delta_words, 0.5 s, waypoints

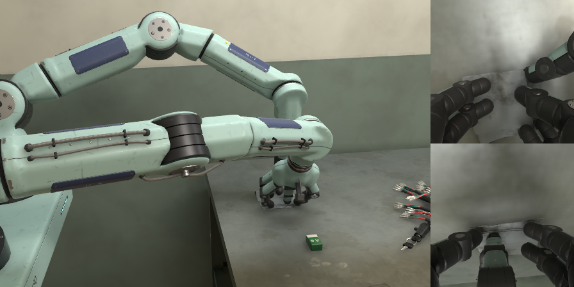R 169 579 1219, -11 80 59, -99 -12 -2, 51, tips 0 -37 176, 15 37 178, -15 37 178. L 178 580 1266, 0 100 3, 1 3 -100, 28, tips 0 27 176, 15 -24 178, -15 -23 178. Camera 606, -1 32 95, 100 3 0

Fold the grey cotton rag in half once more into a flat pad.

R left 1 down 3 near 1 cw 1 open 1t500499500i500500500m500500500 L right 2 down 2 away 8 tipaway 0 close 11t500493498i500506498m500506498
